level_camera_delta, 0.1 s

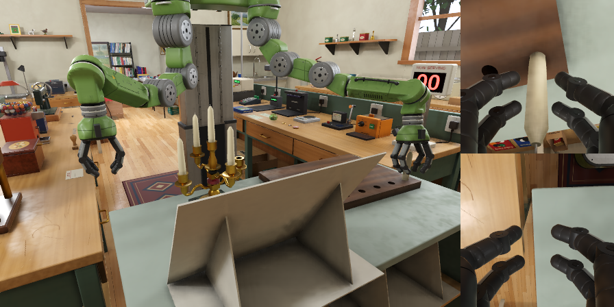R -355 291 722, 0 100 0, 89 0 45, 29, tips 18 -23 147, 18 22 147, -18 22 147, -18 -22 147. L 605 378 879, 2 97 -24, 100 0 10, 35, tips 19 25 147, 18 -26 147, -18 -25 147, -18 25 147. Base. Camera 1321, -1 33 94, 100 2 0

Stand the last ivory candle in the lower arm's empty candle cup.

R500500500500500500501t500500499i500500500m500500500r500500500 L499509501500500500501t500500500m500500500r500499500 B500500500
